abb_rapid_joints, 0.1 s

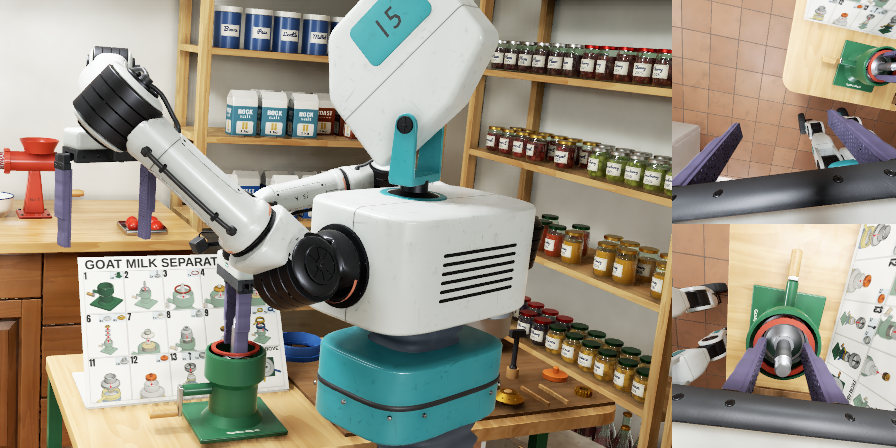R joints 101 7 -106 81 -76 78 0, 468 5 964, -1 -1 -100, 94 -33 -1, 52. L joints -25 135 42 93 -49 94 -149, 426 310 1208, 0 0 -100, 0 -100 0, 128. Torso joints 407. Base. Camera -799 1010 1530, 70 -69 -20, -69 -72 8
T_ROB_R: MoveAbsJ [100.9,7.5,-106.4,81.0,-76.1,78.0,-0.4], vmax, fine, tool0;
T_ROB_R: g_MoveTo 52.3;
T_ROB_L: MoveAbsJ [-25.2,135.4,41.6,93.1,-49.5,93.9,-149.3], vmax, fine, tool0;
T_ROB_L: g_MoveTo 128.0;
Set_torso [406.6];
Set_base [0.0,0.0,0.0];

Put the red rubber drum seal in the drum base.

T_ROB_R: MoveAbsJ [99.2,7.3,-107.5,80.9,-77.5,76.4,-0.2], vmax, fine, tool0;
T_ROB_R: g_MoveTo 58.2;
